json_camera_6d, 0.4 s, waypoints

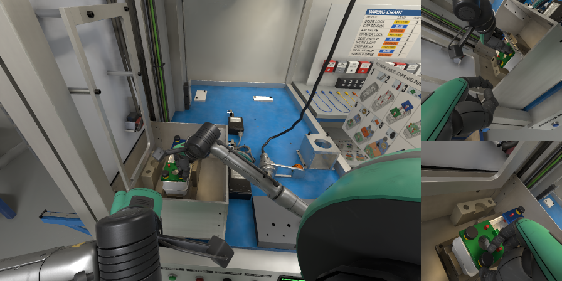R -91 102 625, -7 81 58, -47 -54 69, 14, tips 15 26 124, 16 67 125, 6 44 65, -10 42 57, -22 40 52. L -134 172 376, -37 70 61, 4 67 -74, 0, tips 33 -78 95, 29 -110 121, 5 -40 64, -10 -37 59, -22 -38 54. Base. Head -36 36. Camera 1437, 2 -80 -60
{"right": {"position": [-0.091, 0.102, 0.625], "rotation": [-0.879, 0.225, -0.421, -0.472, -0.544, 0.694], "gripper": 0.014, "thumb": [0.015, 0.026, 0.124], "index": [0.016, 0.067, 0.125], "middle": [0.006, 0.044, 0.065], "ring": [-0.010, 0.042, 0.057], "little": [-0.022, 0.040, 0.052]}, "left": {"position": [-0.134, 0.172, 0.376], "rotation": [0.929, 0.251, 0.271, 0.037, 0.667, -0.744], "gripper": 0.000, "thumb": [0.033, -0.078, 0.095], "index": [0.029, -0.110, 0.121], "middle": [0.005, -0.040, 0.064], "ring": [-0.010, -0.037, 0.059], "little": [-0.022, -0.038, 0.054]}, "base": [0.000, 0.000, 0.000], "head": [-0.621, 0.620]}

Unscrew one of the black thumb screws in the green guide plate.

{"right": {"position": [-0.089, 0.104, 0.626], "rotation": [-0.954, -0.287, -0.088, 0.106, -0.594, 0.797], "gripper": 0.014, "thumb": [0.015, 0.027, 0.124], "index": [0.016, 0.067, 0.125], "middle": [0.006, 0.044, 0.071], "ring": [-0.010, 0.041, 0.063], "little": [-0.021, 0.040, 0.057]}, "left": {"position": [-0.134, 0.172, 0.376], "rotation": [0.929, 0.251, 0.270, 0.035, 0.667, -0.744], "gripper": 0.000, "thumb": [0.033, -0.078, 0.095], "index": [0.029, -0.109, 0.121], "middle": [0.005, -0.040, 0.064], "ring": [-0.009, -0.038, 0.060], "little": [-0.022, -0.038, 0.054]}, "base": [0.000, 0.000, 0.000], "head": [-0.621, 0.620]}
